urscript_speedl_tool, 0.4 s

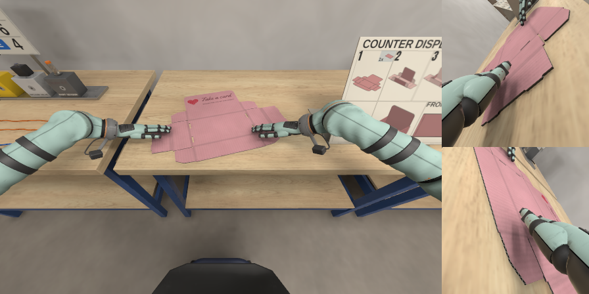R 184 402 336, -12 99 9, -84 -15 52, 20, tips 46 87 63, 24 117 85, 7 123 92. L -252 411 342, 24 96 14, -84 28 -46, 19, tips 46 -87 63, 23 -115 87, 5 -123 93. Base. Head 0 37. Camera 1251, 0 79 62, 100 0 0

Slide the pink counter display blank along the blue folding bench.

speedl(in_tool([-0.098, 0.081, -0.026, 0.00, 0.00, 0.00]), a=5) # right
rq_move(183) # right
set_thumb([0.000, 0.000, 0.000]) # right
set_index([-0.003, 0.008, -0.008]) # right
set_middle([-0.009, 0.018, -0.018]) # right
speedl(in_tool([-0.056, -0.028, 0.002, 0.00, 0.00, 0.00]), a=5) # left
rq_move(179) # left
set_thumb([0.000, 0.000, 0.000]) # left
set_index([-0.003, -0.017, -0.018]) # left
set_middle([-0.006, -0.019, -0.022]) # left
set_base([0.000, 0.000, 0.000])
set_head([0.00, 0.00])
